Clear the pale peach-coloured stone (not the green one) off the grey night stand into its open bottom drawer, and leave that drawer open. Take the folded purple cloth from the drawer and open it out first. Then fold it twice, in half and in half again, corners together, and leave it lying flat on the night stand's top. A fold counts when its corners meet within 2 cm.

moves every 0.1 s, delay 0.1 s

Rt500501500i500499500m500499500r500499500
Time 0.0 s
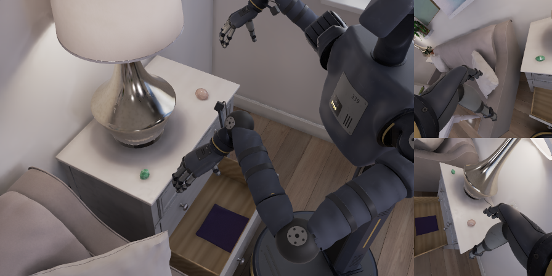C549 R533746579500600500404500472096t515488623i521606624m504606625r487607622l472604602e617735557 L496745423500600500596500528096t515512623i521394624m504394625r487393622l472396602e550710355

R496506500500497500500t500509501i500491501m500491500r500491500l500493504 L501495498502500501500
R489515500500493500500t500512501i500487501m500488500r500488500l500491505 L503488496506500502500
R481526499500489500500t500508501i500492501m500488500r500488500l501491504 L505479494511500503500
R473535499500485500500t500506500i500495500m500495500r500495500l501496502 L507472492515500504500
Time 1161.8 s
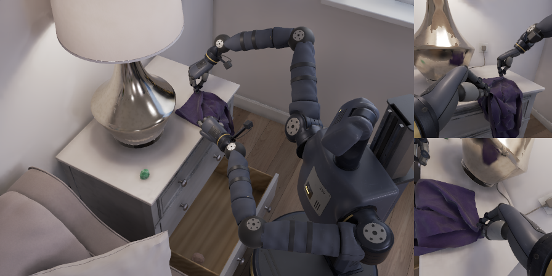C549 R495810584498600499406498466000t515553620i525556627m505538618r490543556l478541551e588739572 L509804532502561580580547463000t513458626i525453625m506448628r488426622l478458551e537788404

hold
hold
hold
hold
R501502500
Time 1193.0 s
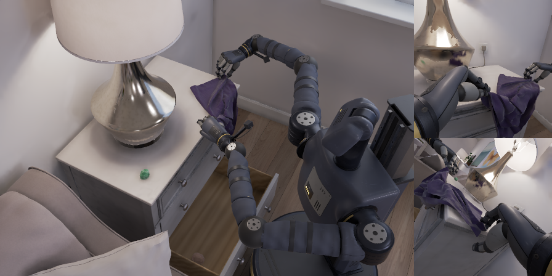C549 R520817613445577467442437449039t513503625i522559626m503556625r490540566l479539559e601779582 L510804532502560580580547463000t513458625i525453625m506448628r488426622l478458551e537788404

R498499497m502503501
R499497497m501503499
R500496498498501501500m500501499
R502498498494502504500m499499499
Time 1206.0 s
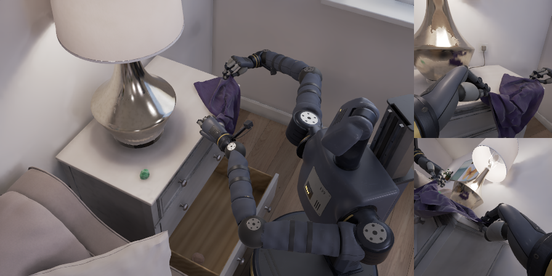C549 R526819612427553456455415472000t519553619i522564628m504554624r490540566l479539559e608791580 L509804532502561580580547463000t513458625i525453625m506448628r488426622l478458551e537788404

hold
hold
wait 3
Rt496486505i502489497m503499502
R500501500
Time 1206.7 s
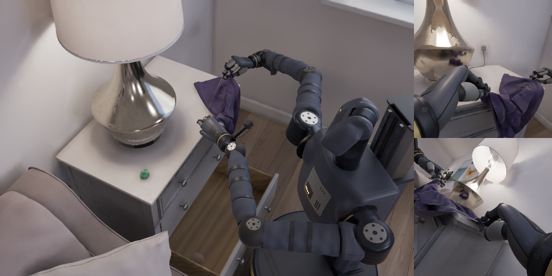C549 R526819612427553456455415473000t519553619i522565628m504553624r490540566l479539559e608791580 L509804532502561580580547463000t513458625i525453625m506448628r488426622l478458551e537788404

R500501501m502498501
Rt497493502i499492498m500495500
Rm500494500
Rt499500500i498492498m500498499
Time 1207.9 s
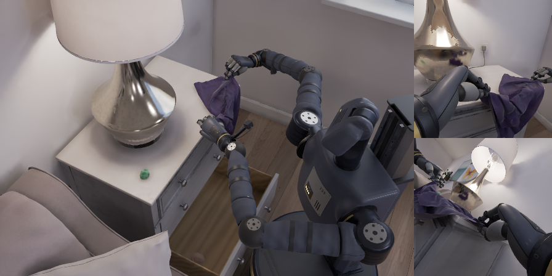C549 R526818612427553456455415473000t520549621i528558627m505540619r490540561l479540555e607791580 L509804532502561580580547463000t513458625i525453625m506448628r488426622l478458551e537788404

Rr500501497l500501498
Rl500501498
R501501499
Rr499501499l500501499
hold
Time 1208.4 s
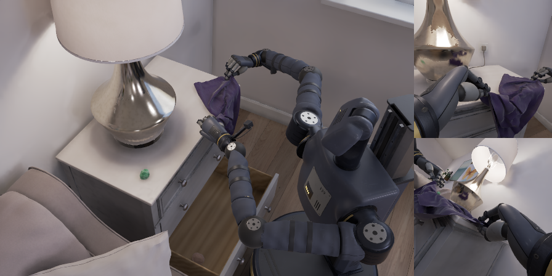C549 R526818612427553456455415473000t520549621i528558627m505540620r490541557l478541552e608791580 L509804532502561580580547463000t513458625i525453625m506448628r488426622l478458551e537788404

R500501500r500501499
Rr500501499
hold
R501499500
R501493501
R501486501
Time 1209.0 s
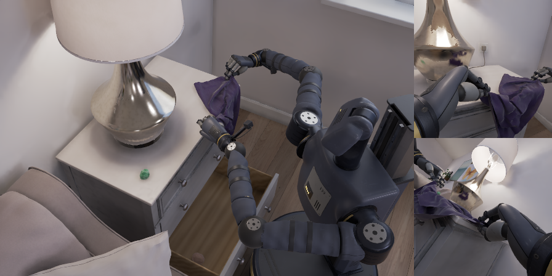C549 R526818612427553456455415473000t520549621i528558627m505541620r490542556l478542551e608790580 L509804532502561580580547463000t513458625i525453625m506448628r488426622l478458551e537788404

R501480500501500499500
R500477498502499497500
R499476494504497495500m499495497
R497476489506496493500
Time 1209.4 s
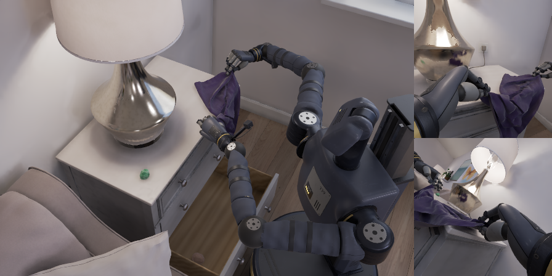C549 R526810612429556457453417471000t520549621i528558626m505541620r490542556l478542551e610785580 L509804532502561580580547463000t513458625i525453625m506448628r488426622l478458551e537788404

R496477487507496491500
R496477487507496490500
R496478487507496490500
R496479487507496491500
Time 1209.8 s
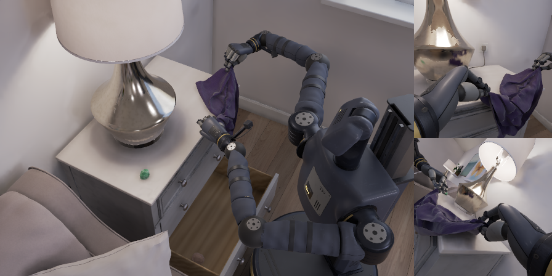C549 R525800608440569459444427460000t520549621i528557626m505541620r490542556l478542551e611772579 L509804532502561580580547463000t513458625i525453625m506448628r488426622l478458551e537788404

R496478487507496491500
R496477485507496491500
R495475483507495491500
R495472481507495491500
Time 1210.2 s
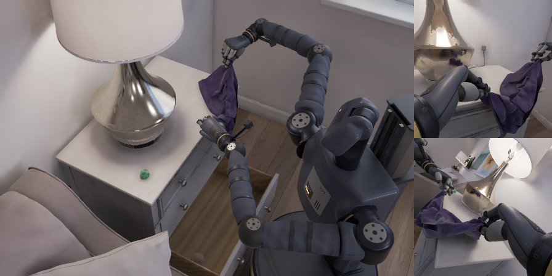C549 R523791602454581464437441449000t519550621i528557626m505541620r490542556l478542551e611760577 L509804532502561580580547463000t513458625i525453625m506448628r488426622l478458551e537788404

R495470478508495491500
R495468476508495491500
R495467474508495492500
R495466473507495493500
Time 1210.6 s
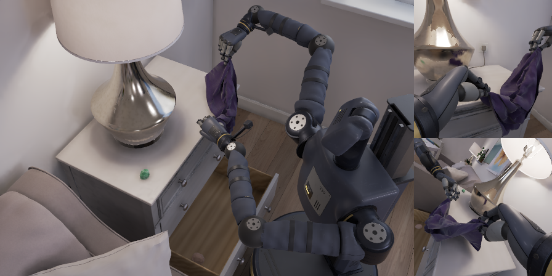C549 R522778593469591471434458438000t519550621i528557626m505541620r490542556l478542551e608747573 L509804532502561580580547463000t513458625i525453625m506448628r488426622l478458551e537788404

R496466473507495494500e495475488
R496467473507495494500e494479489
R496467473507495493500e492485492
R495467474507496493500e490490495
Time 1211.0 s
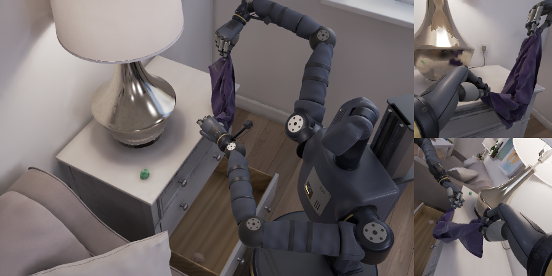C549 R520764581480596480436472429000t519550621i528557626m505541620r490542556l478542551e606735567 L509804532502561580580547463000t513458625i525453625m506448628r488426622l478458551e537788404

R495467474507496494500e488492498
R496469475506495494500e486493499
R497476481505496495500e487495499
R498484487503498497500e490498500
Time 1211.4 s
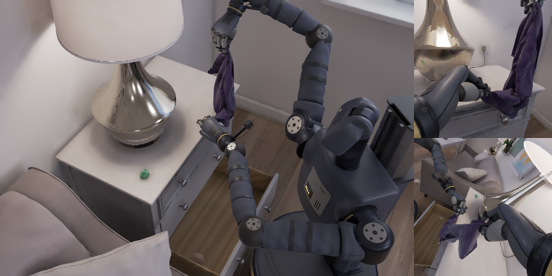C549 R518749570492599490439487422000t519550621i528557626m505541620r490542556l478542551e601731565 L509804532502561580580547463000t513458625i525453625m506448628r488426622l478458551e537788404

R499493494e495501501
R500498499e498501501
R500500500500500500500e499500501
hold
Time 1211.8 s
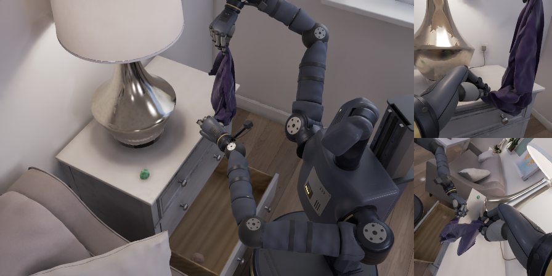C549 R518745567495600493440491421000t519550621i528557626m505541620r490542556l478542551e598730565 L509804532502561580580547463000t513458625i525453625m506448628r488426622l478458551e537788404

hold
hold
hold
hold
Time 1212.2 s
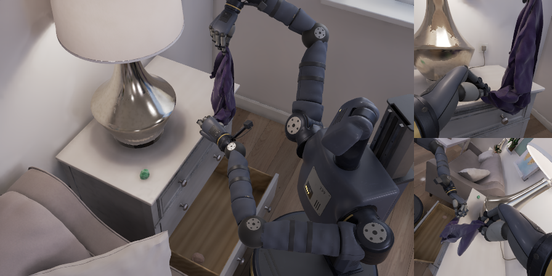C549 R518745567495600493440491421000t519550621i528557626m505541620r490542556l478542551e598730565 L509804532502561580580547463000t513458625i525453625m506448628r488426622l478458551e537788404

hold
hold
hold
hold
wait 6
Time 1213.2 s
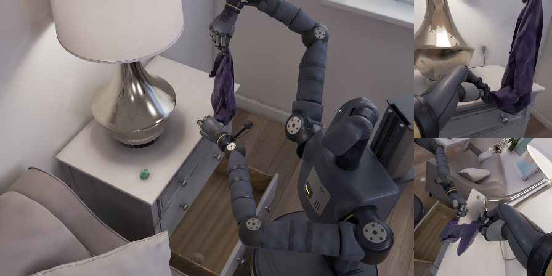C549 R518745567495600493440491421000t519550621i528557626m505541620r490542556l478542551e598730565 L509804532502561580580547463000t513458625i525453625m506448628r488426622l478458551e537788404

hold
hold
hold
hold
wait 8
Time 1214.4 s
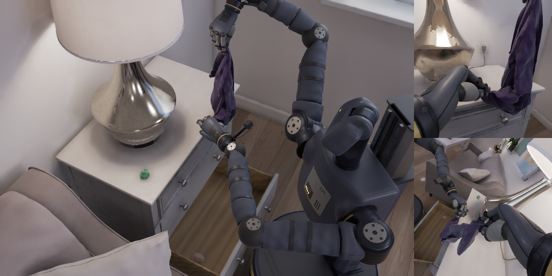C549 R518745567495600493440491421000t519550621i528557626m505541620r490542556l478542551e598730565 L509804532502561580580547463000t513458625i525453625m506448628r488426622l478458551e537788404

hold
hold
hold
hold
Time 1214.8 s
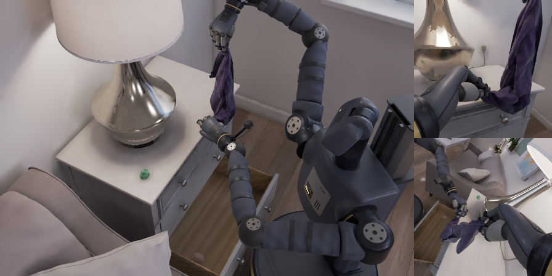C549 R518745567495600493440491421000t519550621i528557626m505541620r490542556l478542551e598730565 L509804532502561580580547463000t513458625i525453625m506448628r488426622l478458551e537788404

hold
hold
hold
hold
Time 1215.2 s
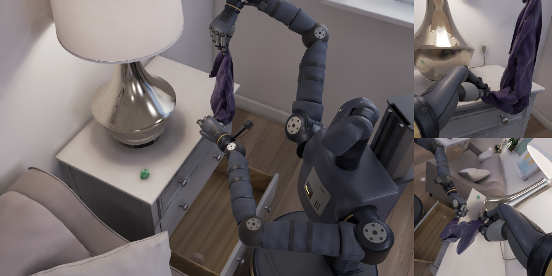C549 R518745567495600493440491421000t519550621i528557626m505541620r490542556l478542551e598730565 L509804532502561580580547463000t513458625i525453625m506448628r488426622l478458551e537788404

hold
hold
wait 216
Lt503487495i498497500m500500497r501525483l500502506
Lt503511498i499485500m500490497r502535451
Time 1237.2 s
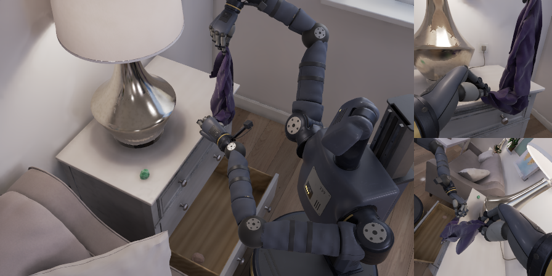C549 R518745567495600493440491421000t519550621i528557626m505541620r490542556l478542551e598730565 L509804532502561580580547463000t513458625i525453625m506447628r488428622l478458551e537788404

Lt504519497i497475499m499483496r502526452
Lt504530496i497465496m499472496r501506467l500501504
Lt500524499i498476499m500480500r501501491
Lt498513501i501491501m500490501r500500498
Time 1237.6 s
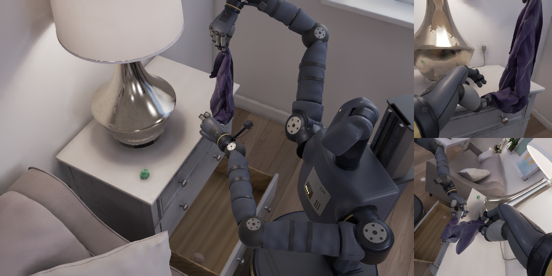C549 R518745567495600493440491421000t519550621i528557626m505541620r490542556l478542551e598730565 L509804532502561580580547463042t517479622i522421623m506423623r490460570l478461558e537788404

Lt498503502i502502502m500500502r500500498
Lm500501501r500499497
Lt500499501r500500498
Lr500500499
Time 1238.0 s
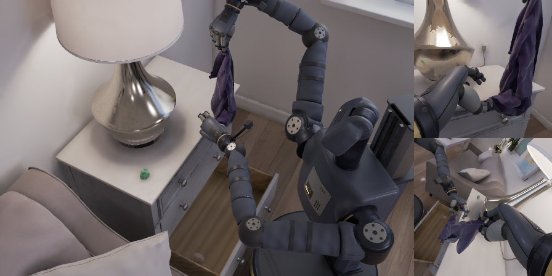C549 R518745567495600493440491421000t519550621i528557626m505541620r490542556l478542551e598730565 L509804532502561580580547463053t515487624i524419625m506419625r490460567l478461560e537788404

hold
hold
L500498498
L500494493
